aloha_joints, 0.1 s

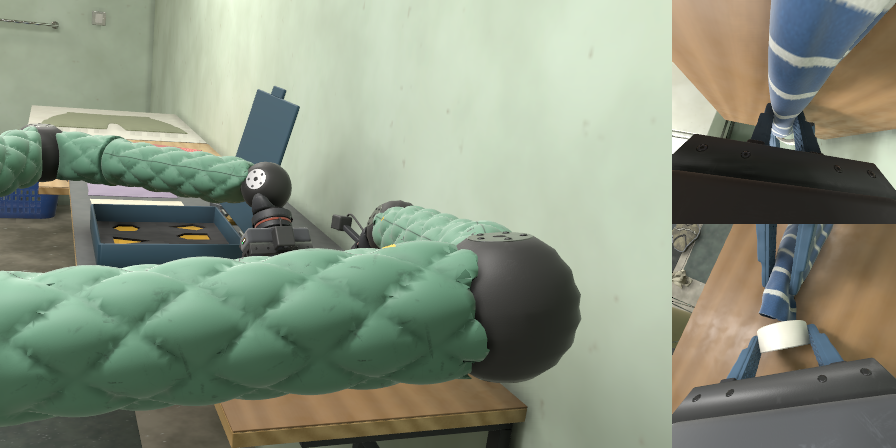R joints 100 23 -101 98 -53 59 124, 701 168 41, -28 50 -82, 87 50 0, 63. L joints 91 66 -89 118 118 -61 -45, 673 242 46, 0 -65 -76, 100 0 0, 27. Torso joints 487. Camera 215 -846 476, 43 87 -24, 90 -41 11
[1.590, 1.156, -1.555, 2.051, 2.053, -1.069, -0.791, 0.24, 1.748, 0.404, -1.756, 1.714, -0.924, 1.023, 2.156, 0.57, 0.487]

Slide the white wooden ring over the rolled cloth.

[1.590, 1.156, -1.555, 2.052, 2.053, -1.069, -0.791, 0.23, 1.748, 0.398, -1.754, 1.709, -0.923, 1.026, 2.153, 0.53, 0.487]
